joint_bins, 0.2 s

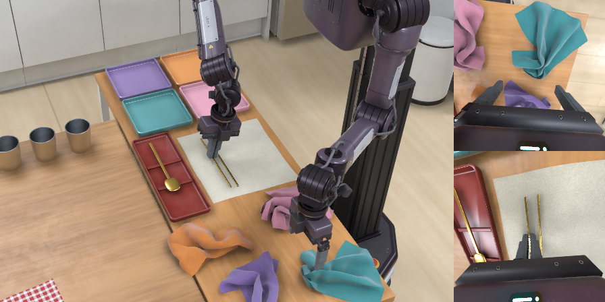R joints 64 17 -107 86 -58 -35 66, 423 -30 20, 21 -1 -98, -98 2 -21, 4. L joints 2 1 34 102 1 -104 -35, 392 442 109, 0 0 -100, 0 100 0, 110. Torso joints 791. Base. Camera 1023 1300 1339, -33 -67 -67, -91 42 3

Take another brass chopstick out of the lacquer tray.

127 128 128 127 129 128 127 1 128 128 128 128 128 128 128 255 128 128 128 128
